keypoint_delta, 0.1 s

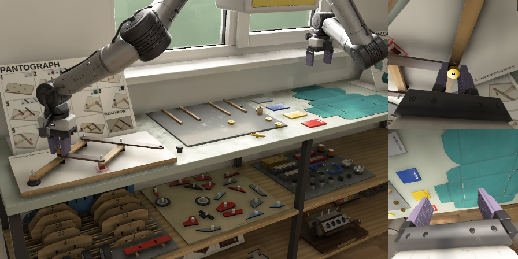R 548 411 1808, 0 100 0, 87 0 50, 94. L -384 533 1132, 0 100 0, -97 0 23, 24. Base. Camera 600, 1 38 93, 100 -2 0

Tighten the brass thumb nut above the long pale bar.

R500500500 L500500500529500503474500497 B500500500
